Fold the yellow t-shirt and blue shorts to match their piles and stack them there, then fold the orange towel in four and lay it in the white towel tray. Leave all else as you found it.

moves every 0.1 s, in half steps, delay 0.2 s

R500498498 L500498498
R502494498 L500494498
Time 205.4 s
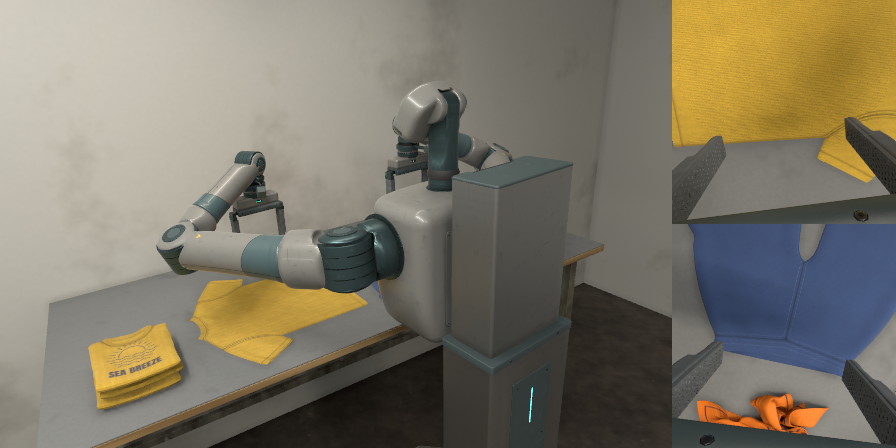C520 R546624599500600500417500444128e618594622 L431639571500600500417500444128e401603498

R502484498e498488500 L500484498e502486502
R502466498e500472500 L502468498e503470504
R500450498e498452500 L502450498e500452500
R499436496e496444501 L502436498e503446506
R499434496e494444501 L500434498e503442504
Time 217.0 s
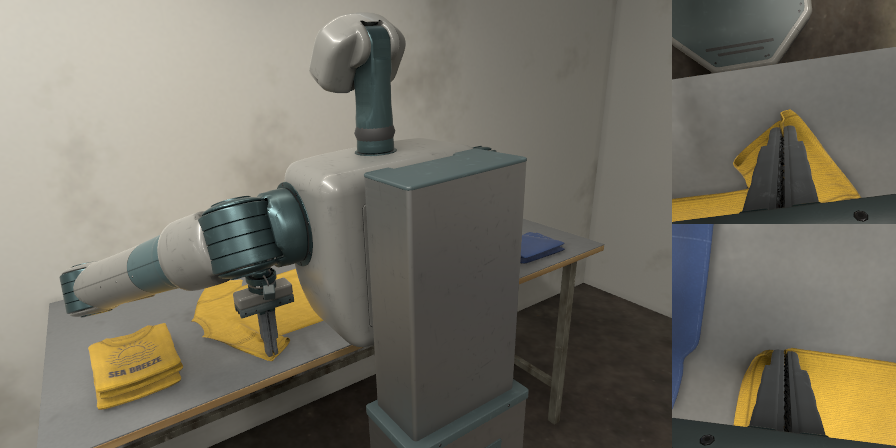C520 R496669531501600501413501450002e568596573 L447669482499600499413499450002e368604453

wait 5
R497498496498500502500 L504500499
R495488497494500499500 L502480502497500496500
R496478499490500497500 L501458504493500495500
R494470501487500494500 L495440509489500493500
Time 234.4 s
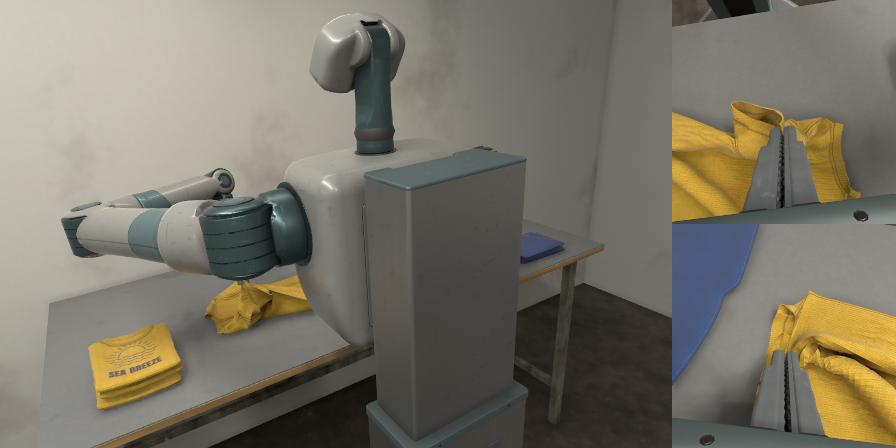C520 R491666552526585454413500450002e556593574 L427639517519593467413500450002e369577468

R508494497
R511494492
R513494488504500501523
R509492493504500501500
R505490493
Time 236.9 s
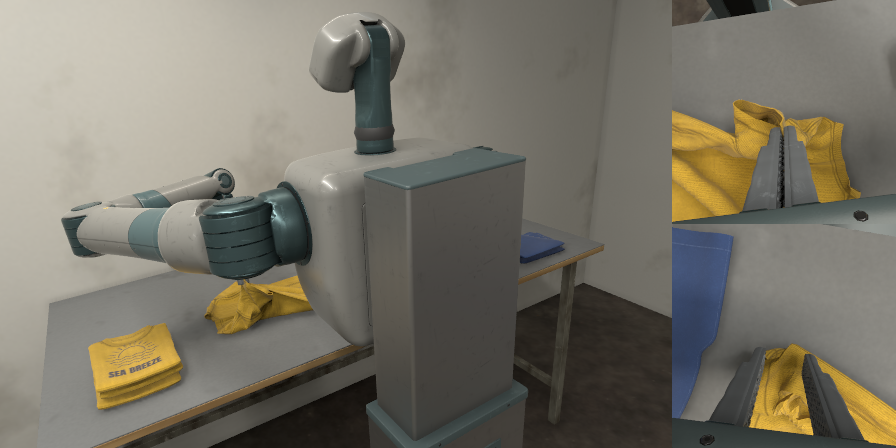C520 R498663531502600497413501450040e569590575 L427639517519593467413500450002e369577468

R501502494
hold
hold
hold
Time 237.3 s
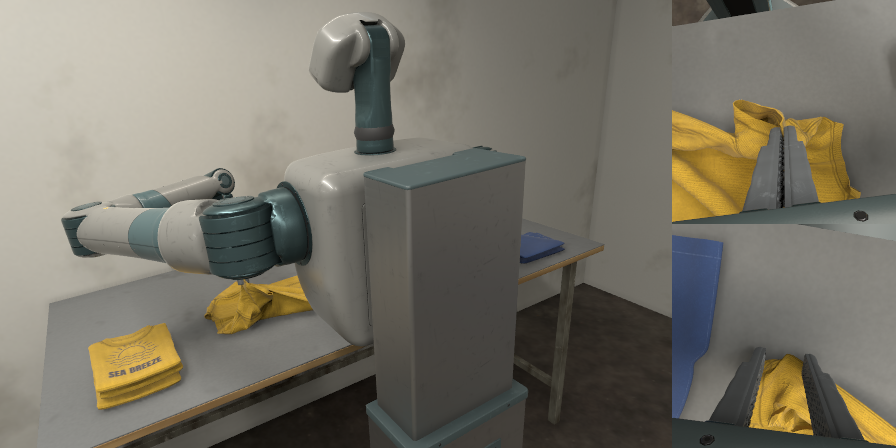C520 R498664529500600500413500450040e569592574 L427639517519593467413500450002e369577468

R498508500500500500494
R496520501
R494524501
R496520499
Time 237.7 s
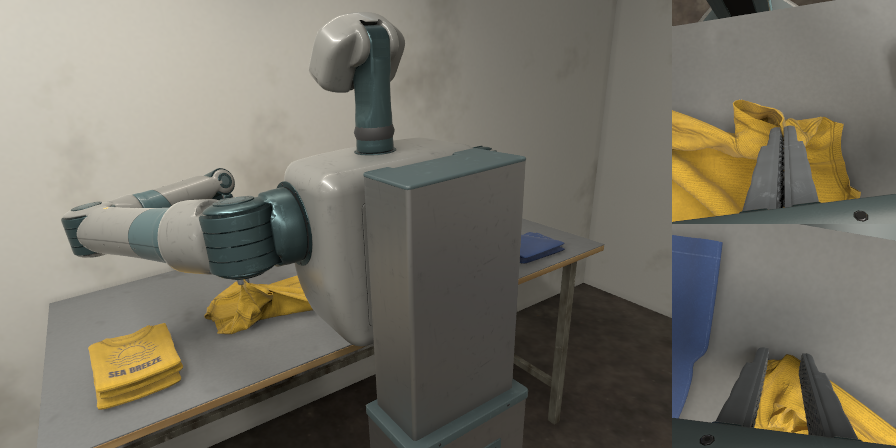C520 R498666530500600500413500450034e569593574 L427639517519593467413500450002e369577468

R498514498
R500508498
R500504500
hold
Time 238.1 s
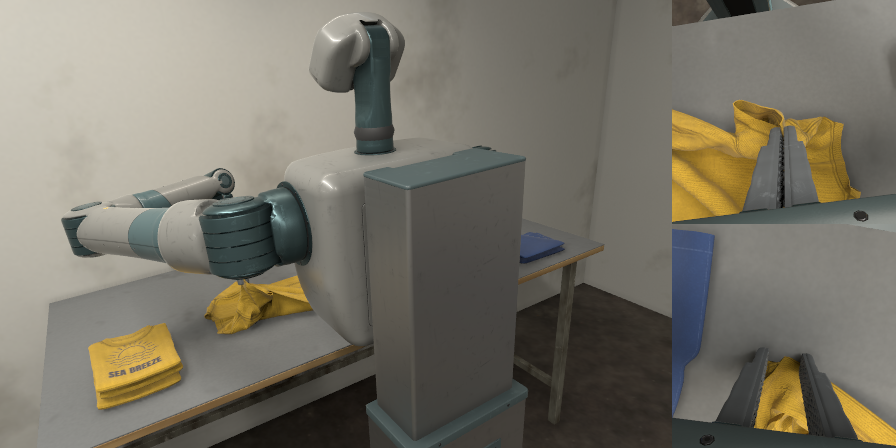C520 R497669530500600500413500450034e569594573 L427639517519593467413500450002e369577468

R500502498500500500493
hold
hold
hold
R500502498500500500494
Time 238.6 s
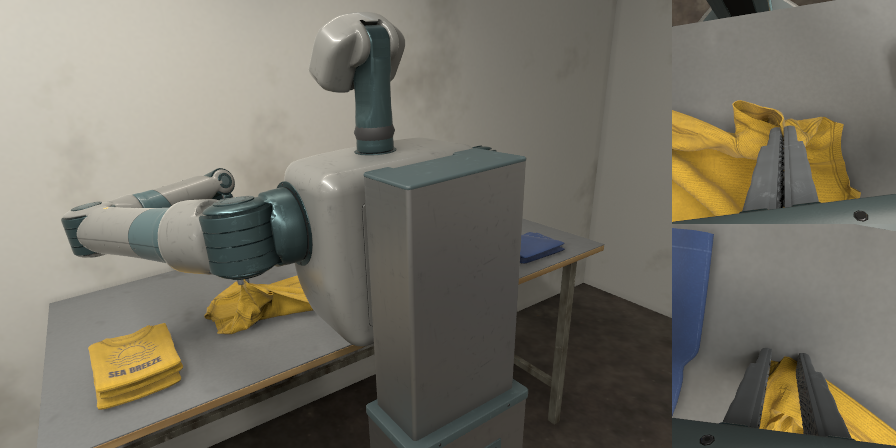C520 R497669530500600500413500450027e569595573 L427639517519593467413500450002e369577468

hold
hold
hold
R502502500500500500494
hold
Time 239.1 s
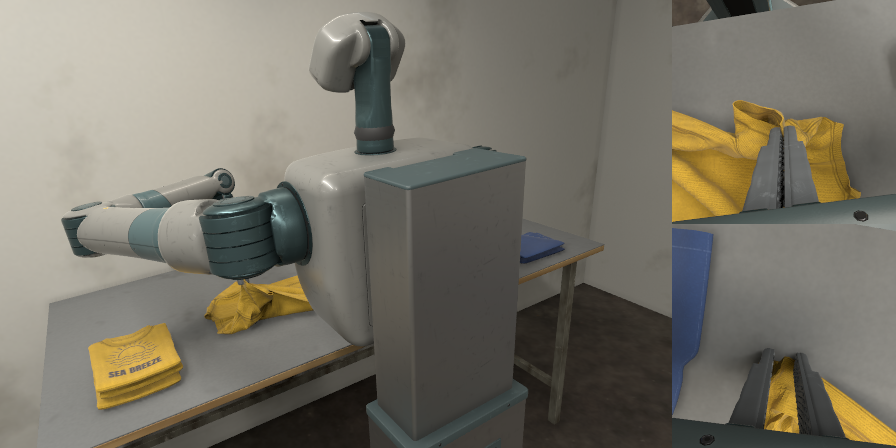C520 R497669530500600500413500450022e568595573 L427639517519593467413500450002e369577468

hold
hold
R500502498500500500494
hold
hold
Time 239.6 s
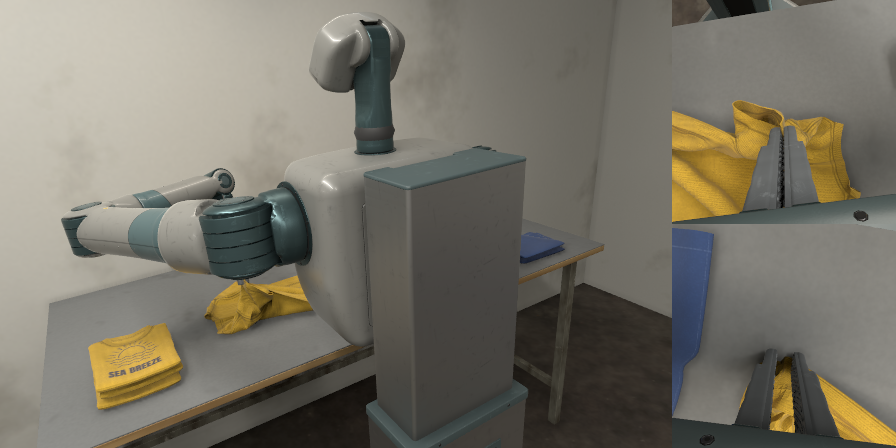C520 R497669530500600500413500450011e569595573 L427639517519593467413500450002e369577468

hold
R500502498500500500496
hold
hold
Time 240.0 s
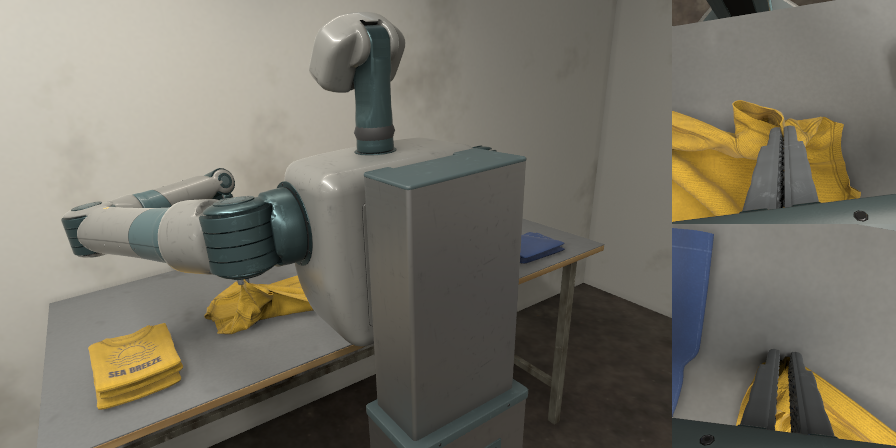C520 R497669530500600500413500450005e568595573 L427639517519593467413500450002e369577468

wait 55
R500498498
R502496498
R502494498500500500495
R502490498
R500490498
R500488498
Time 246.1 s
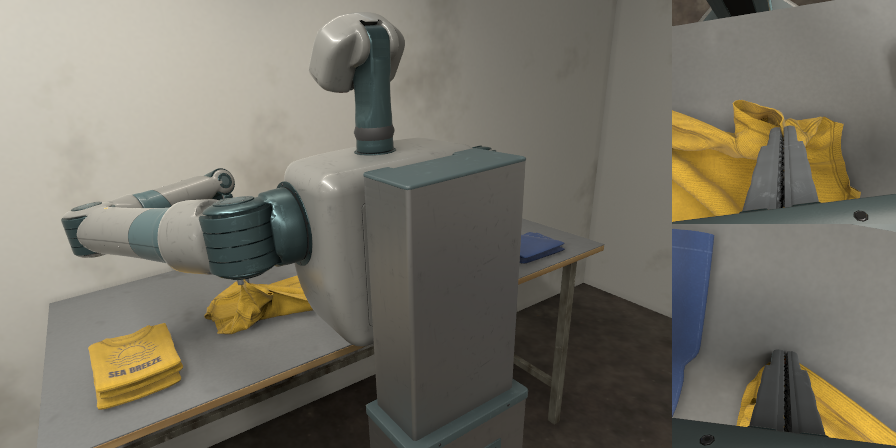C520 R497668530500600500413500450002e568594574 L427639517519593467413500450002e369577468

R500488498
R500488498
hold
hold
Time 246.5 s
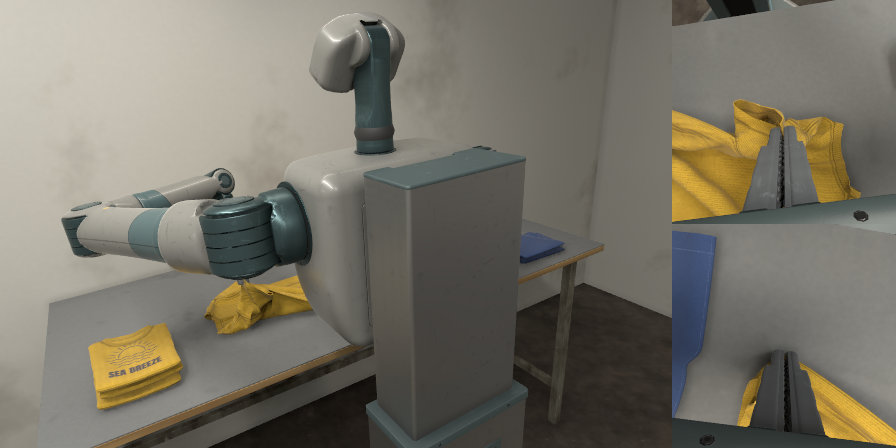C520 R497667529500600500413500450002e568594574 L427639517519593467413500450002e369577468

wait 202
R501494496
R505496491
R508496487
R510498484
R512500482
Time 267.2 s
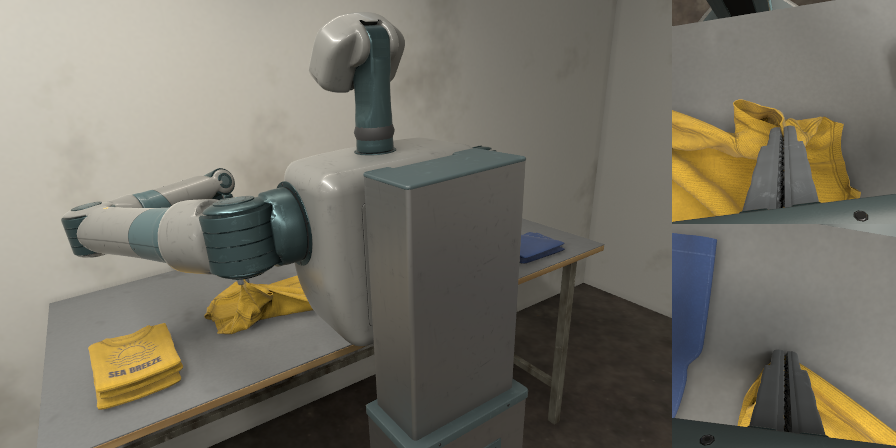C520 R497667529500600500413500450002e568594574 L427639517519593467413500450002e369577468

R512502482
R514502482
R513502480
R515502480
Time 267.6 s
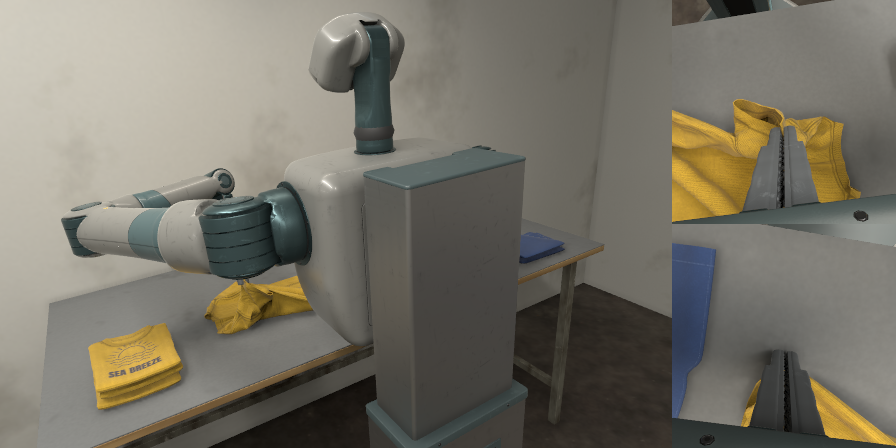C520 R499667527500600501413500450002e569595573 L427639517519593467413500450002e369577468

R515502478
R515502480
hold
hold
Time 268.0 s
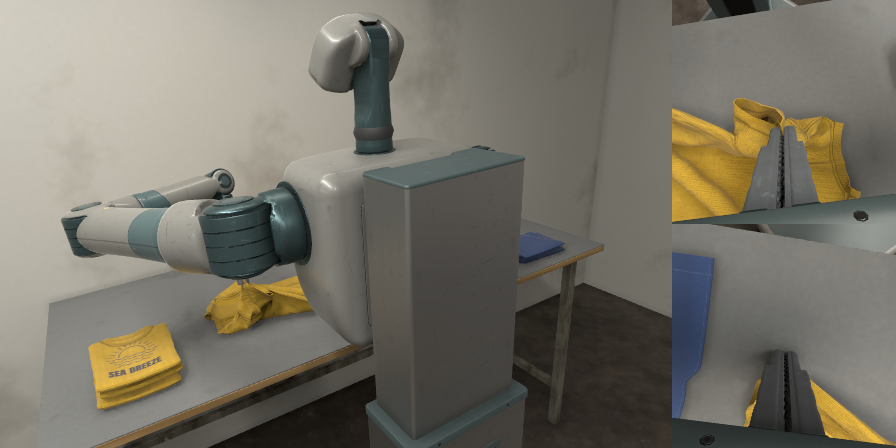C520 R500668525499600502413500451002e569596573 L427639517519592467413500450002e369577468

hold
R512498496
R514498502
R517498510
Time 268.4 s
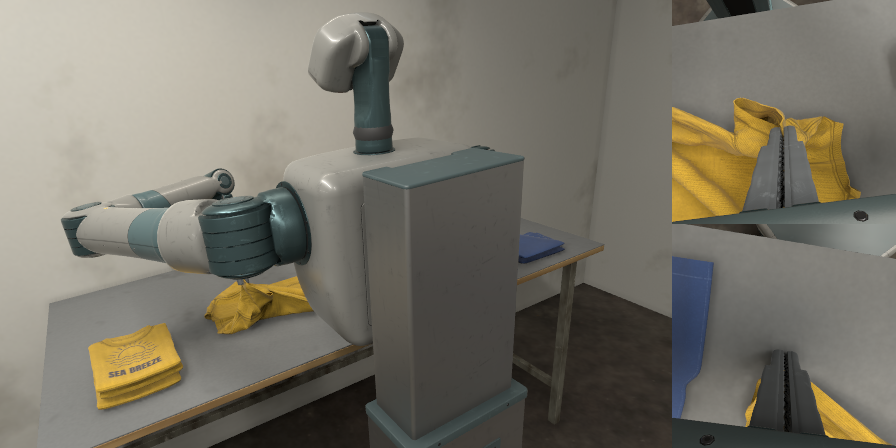C520 R500668525498600502413499450002e569596573 L427639517519593467413500450002e369577468

R520498515
R521498519499500496500
R519500524
R520500526
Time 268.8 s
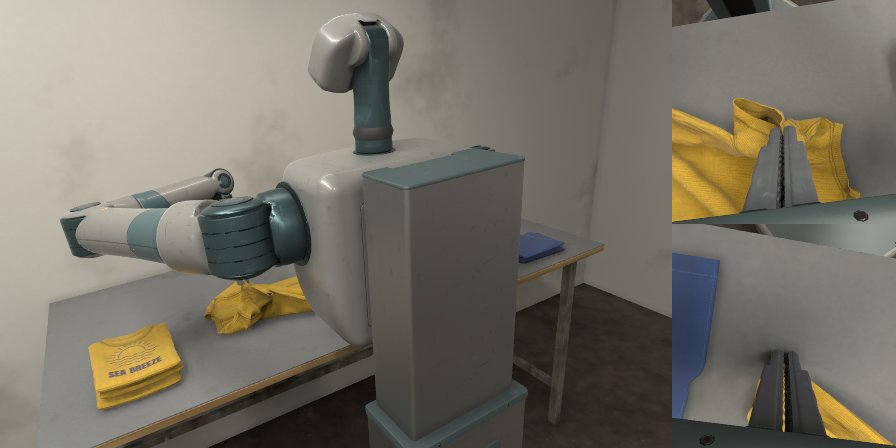C520 R501668526498600499414498450004e573595573 L427639517519593467413500450002e369577467

R520500528
R520500530
R520500528
R521500521
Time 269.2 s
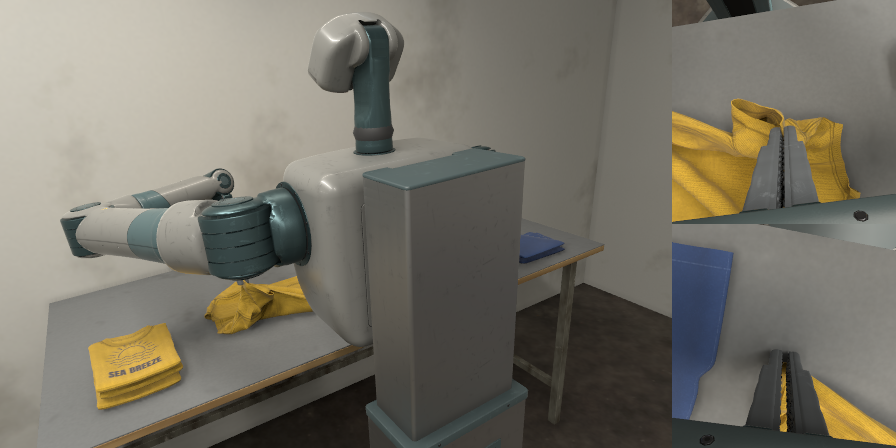C520 R502668530497600499414497449004e577594573 L427639517519593467413500450002e369577468

hold
hold
hold
R510498511
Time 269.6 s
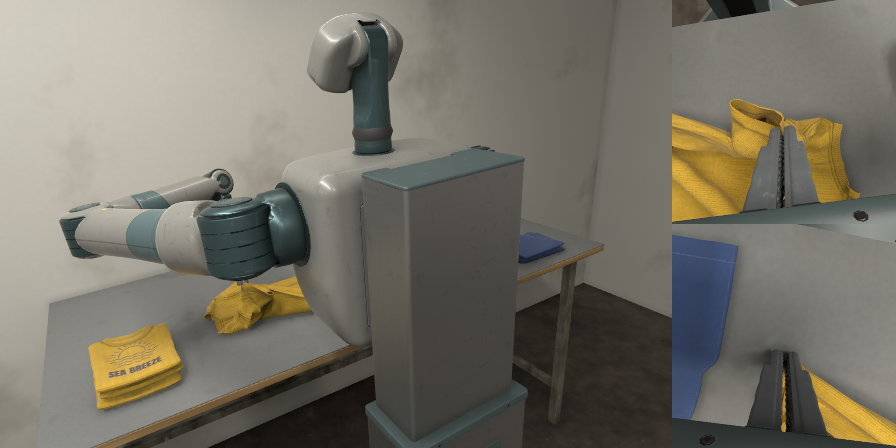C520 R502668531497600498414496449005e579593573 L427639517519593467413501450002e369577468

R501498506e467494507
R492498501e457494508
R486498498
R481496495
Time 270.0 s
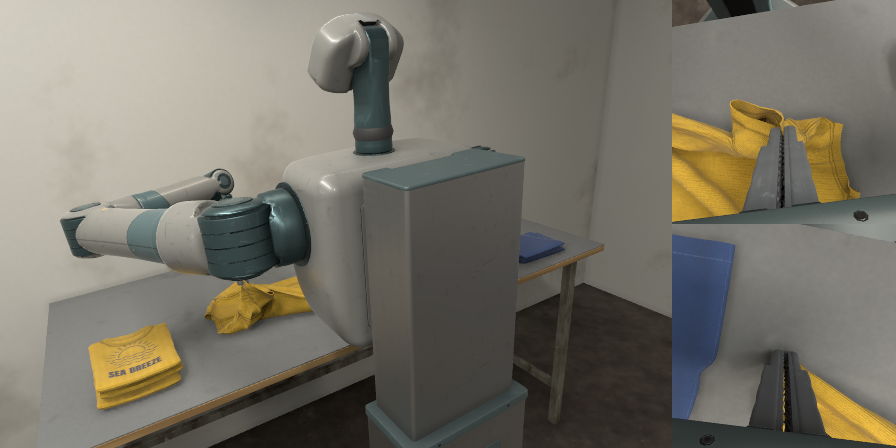C520 R501668530498600498414497449003e576593573 L427639517519593467413500451002e369577468

R481496493503502495508
R485494492
R491494493502500498509
R495494497
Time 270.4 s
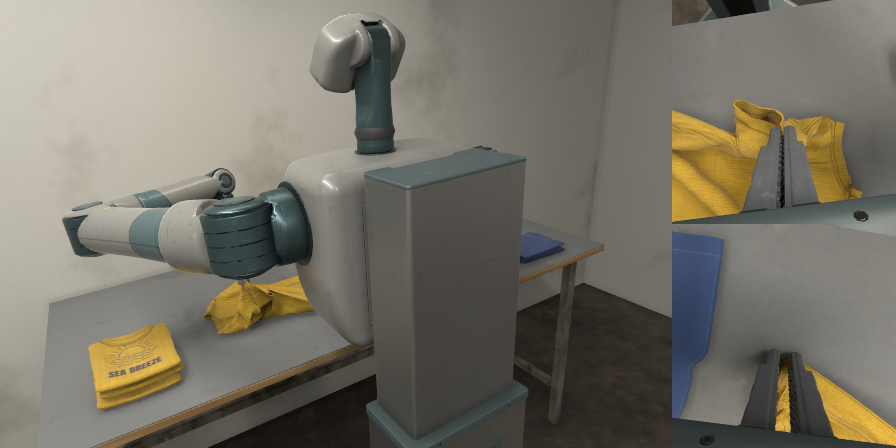C520 R498667530500600500413500450010e570593574 L427639518519593467413500451002e369577468

R499492496
R503484495
R505474491
R507468491
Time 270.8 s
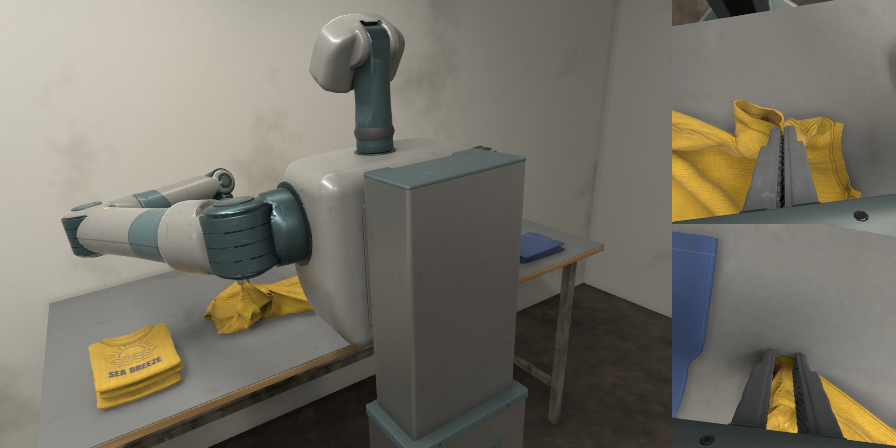C520 R497666529500600500413500450020e568593574 L427639517519593467413500450002e369577468

R507468489500500500491
R508476487
R510488483500500500490
R513500478
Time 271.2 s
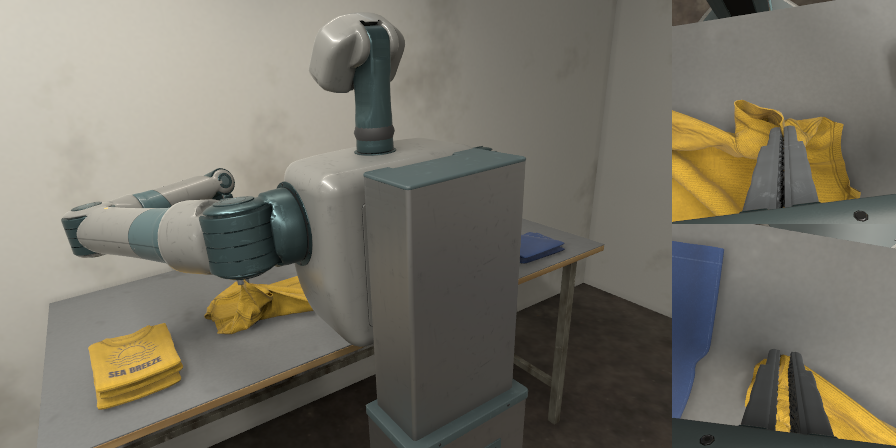C520 R498661528500600500413500450011e568590575 L427639517519593467413500450002e369577468

R515510474
R515516474
R513520478
R508524485
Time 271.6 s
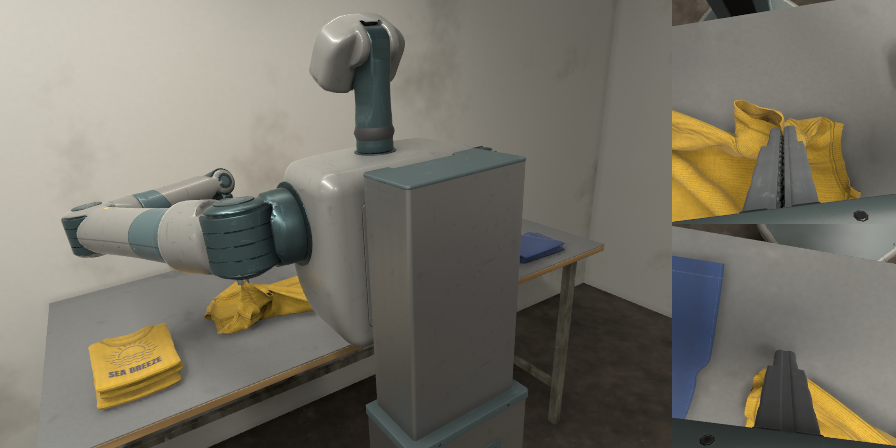C520 R501662524500600500413500450000e568592574 L427639517519593467413500450002e369577468

R505526491
R501526496
R500520498
R500516498
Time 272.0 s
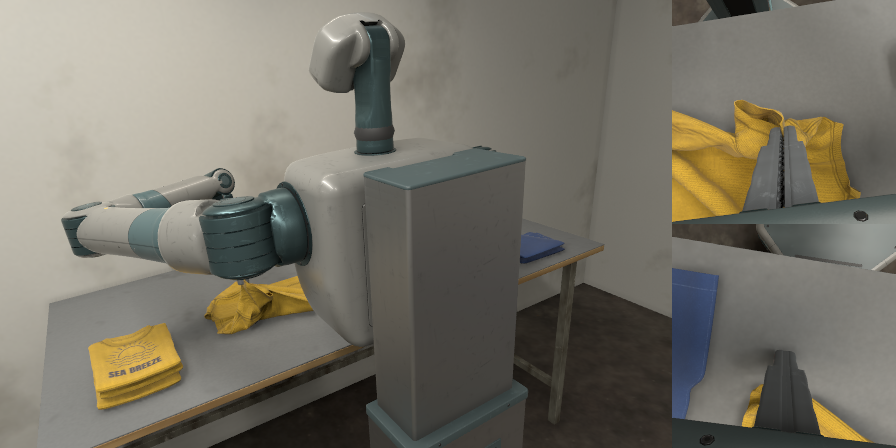C520 R502667522500600500413500450000e569595573 L427639517519593467413500450002e369577468

R500512498
hold
hold
hold
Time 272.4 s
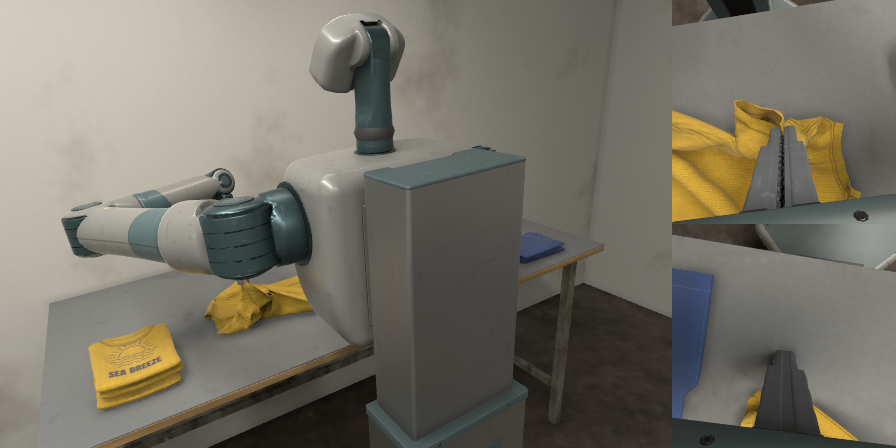C520 R502669522500600500413500450000e569597573 L427639517519593467413500450002e369577468

hold
R498498502
R497498505
R495498509
R495500509
R493500509
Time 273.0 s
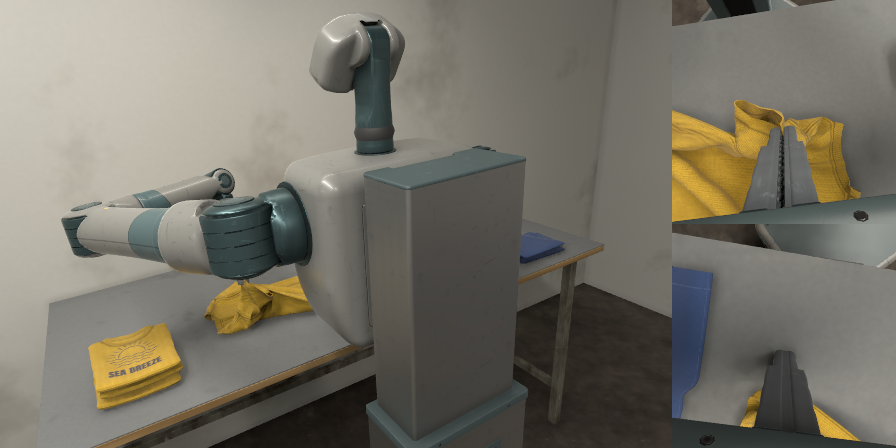C520 R501669523500600500413500450000e569597573 L427639517519593467413500450002e369577468

R493500509
R491500511
R493500511
R493500511
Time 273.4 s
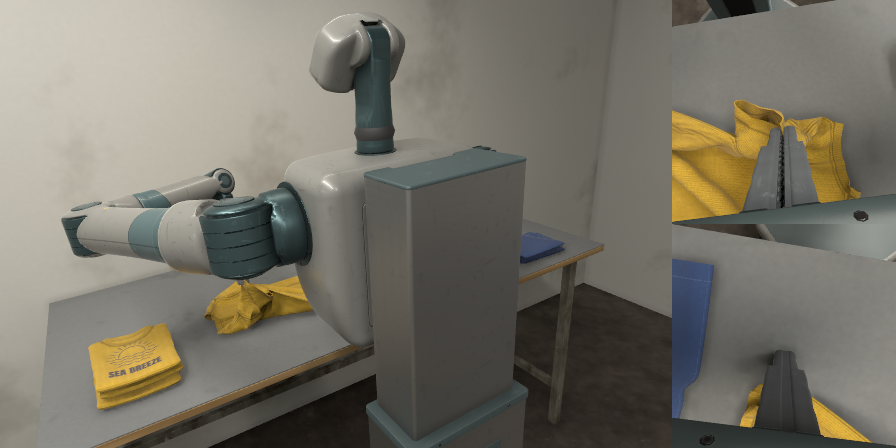C520 R500669525500600500413500450000e569596573 L427639517519593467413500450002e369577468

R493500509
R493500511
R493500511
hold
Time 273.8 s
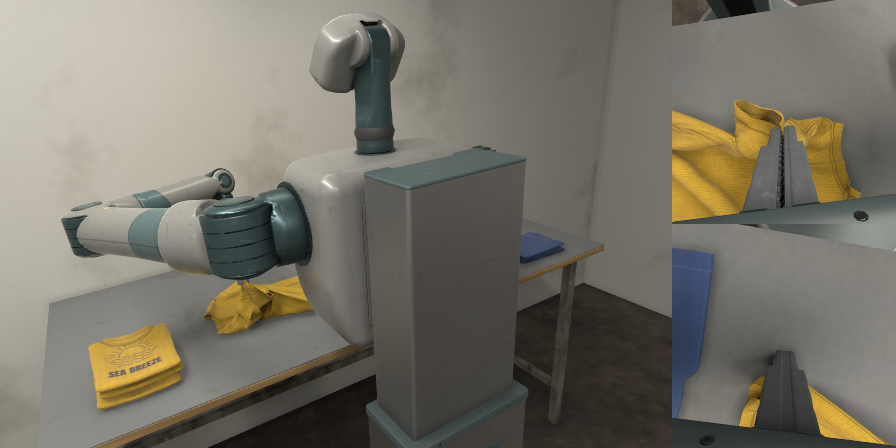C520 R499669527500600500413500450000e569596573 L427639517519593467413500450002e369577468

hold
hold
hold
R502496498
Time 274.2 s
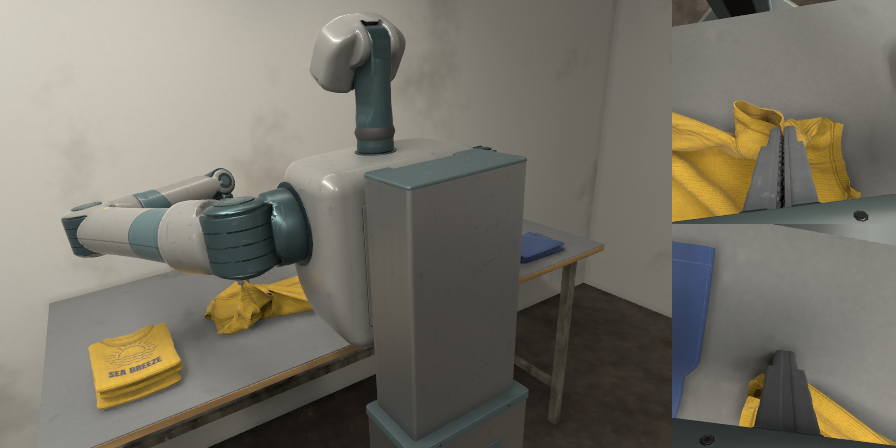C520 R499669527500600499414500450000e569595573 L427639517519593467413500450002e369577468

R503490494
R502482498
R496476503
R491484511
R490496514
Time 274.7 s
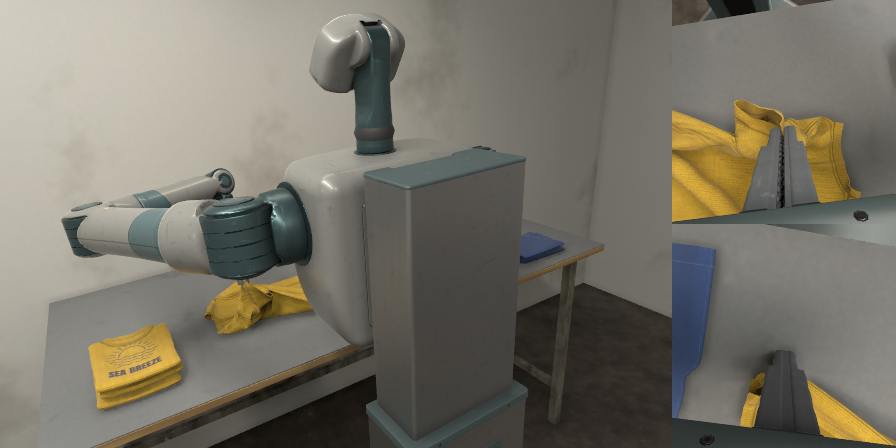C520 R499668527500600500413500450000e569594574 L427639517519593467413500450002e369577468

R491506511
R495510505
R498510500
R500510498
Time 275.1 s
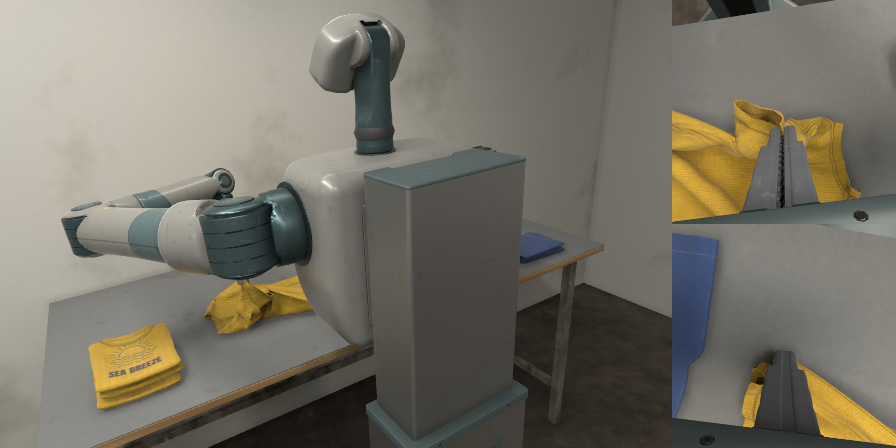C520 R497667530500600500413500450000e569594574 L427639517519593467413500450002e369577468

R502508498
hold
R502504498
hold
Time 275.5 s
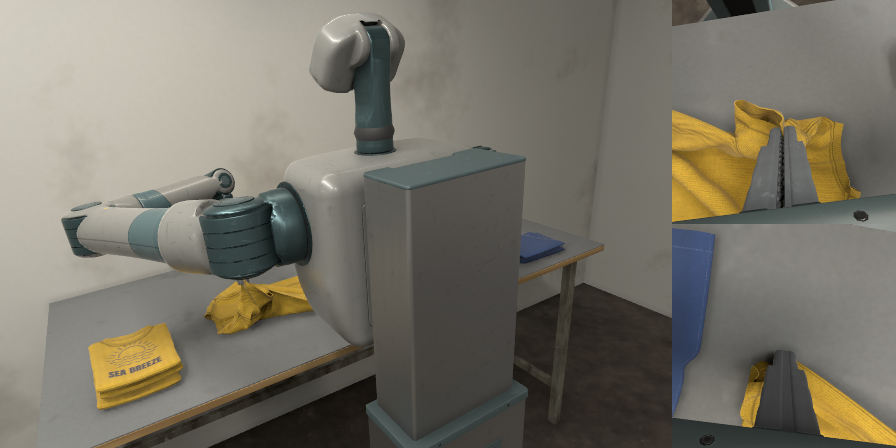C520 R497669530500600500413500450000e569595573 L427639517519593467413500450002e369577468

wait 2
R503504494
R507504489
R508504487
R510504483
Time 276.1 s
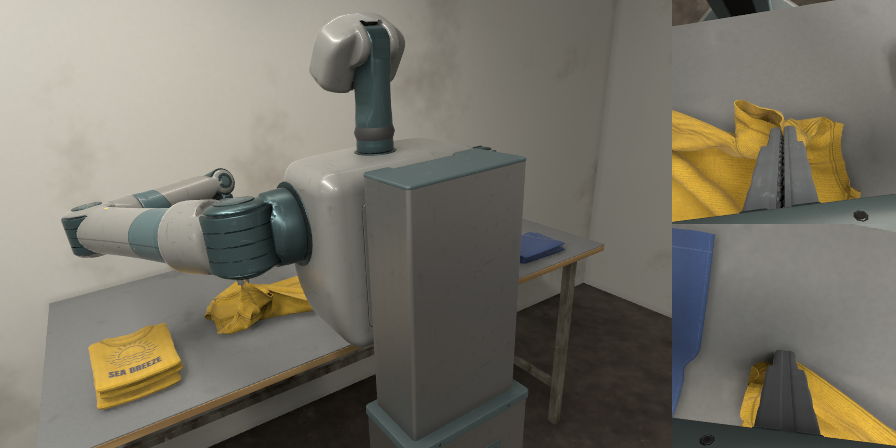C520 R497669529500600501413500450000e569595573 L427639517519593467413500450002e369577468

R512504482
R512502482
R512502482
R512502482
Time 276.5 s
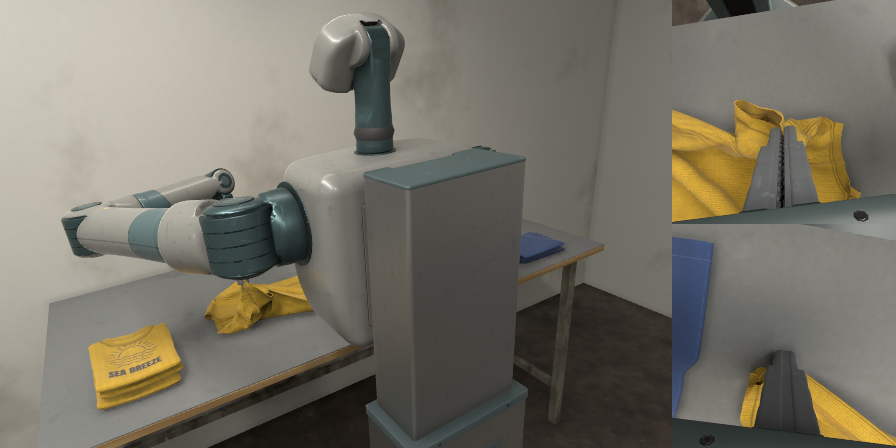C520 R498669527500600501413500450000e569596573 L427639517519593467413500450002e369577468

hold
hold
hold
hold
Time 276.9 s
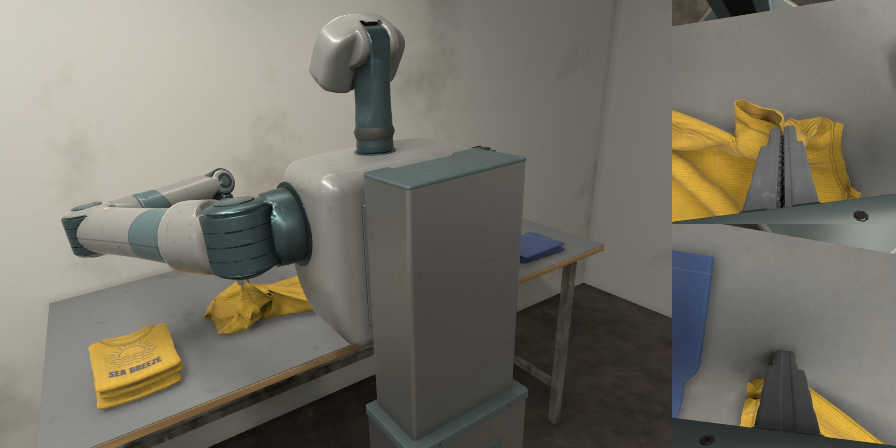C520 R500669525500600500413500450000e569596573 L427639517519593467413500450002e369577468

R500488498500500500514
R500478498500500500529
R500468500e497474508
R499466504500500500511
R495470509
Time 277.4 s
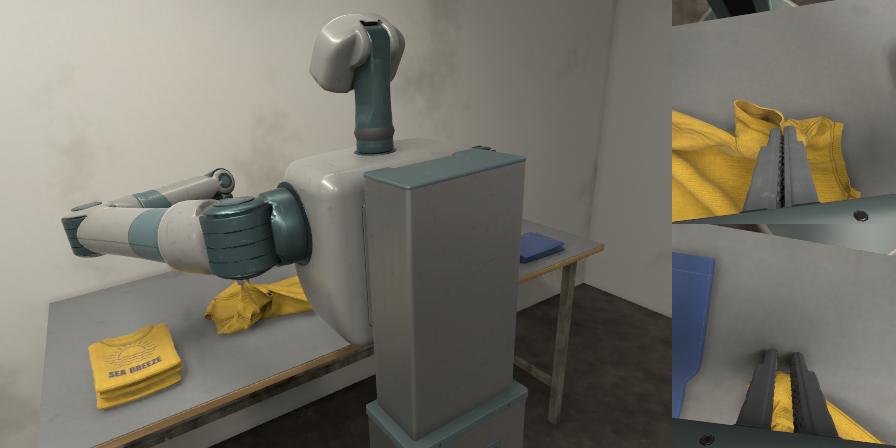C520 R500667525500600500413500450029e569595573 L427639517519593467413500450002e369577468

R493476509
R491482511
R491488509
R495494507
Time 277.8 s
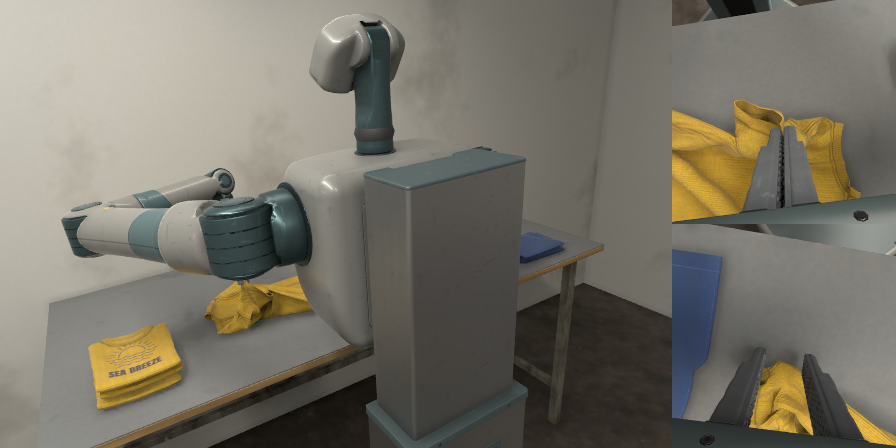C520 R499663527500600500413500450040e568591575 L427639517519593467413500450002e369577468

hold
hold
hold
R502480500500500500513
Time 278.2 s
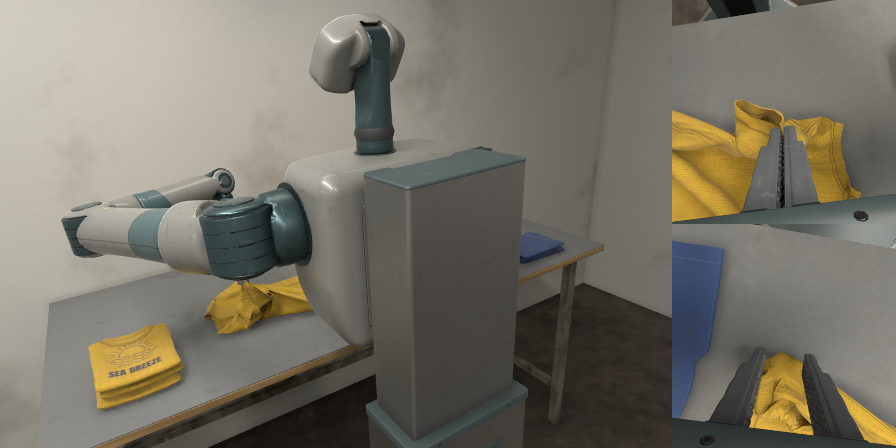C520 R498662528500600500413500450040e568590575 L427639517519593467413500450002e369577468

R506460501500500500525
R511440507
R516430510500500500538
R520422515
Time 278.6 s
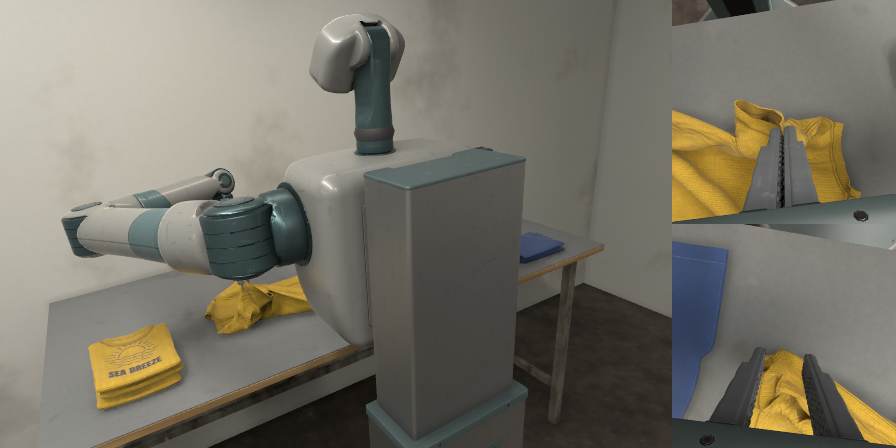C520 R499657529500600500413500450040e569587575 L427639517519593467413500450002e369577468

R525418523500500500540
R533416532500500500533
R540418541500500500523
R547418550
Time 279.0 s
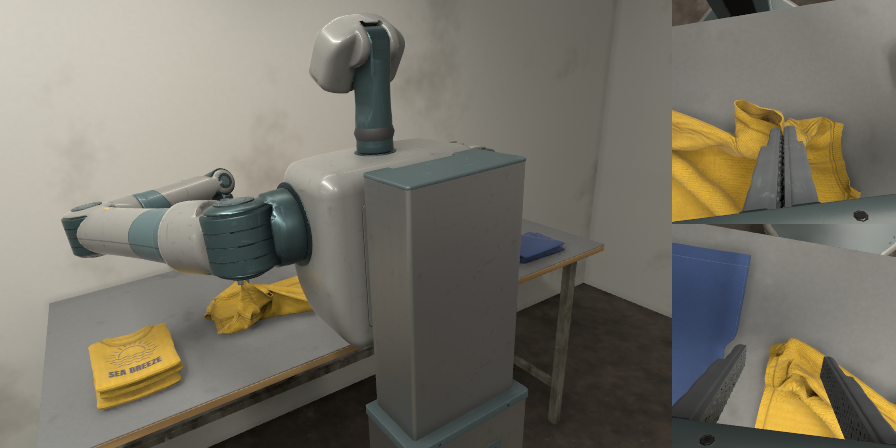C520 R503644533499600500413500450090e575578576 L427639517519593467413500450002e369577468

R555418559500500498512e589440486
R562422570e596444479
R569428579502500498513e603456472
R576436584e606466463
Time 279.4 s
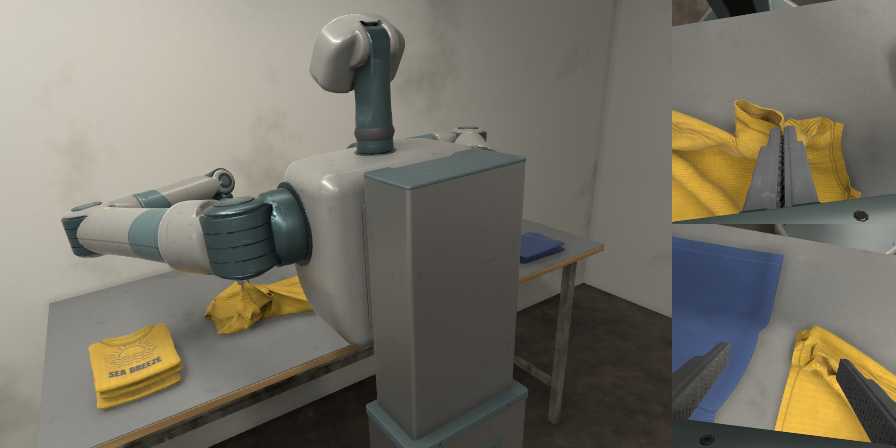C520 R511630543500600500413500450115e590567574 L427639517519593467413500450002e369577468

R581442590
R583450591
R582458594 L499498496
R579466592 L500500488
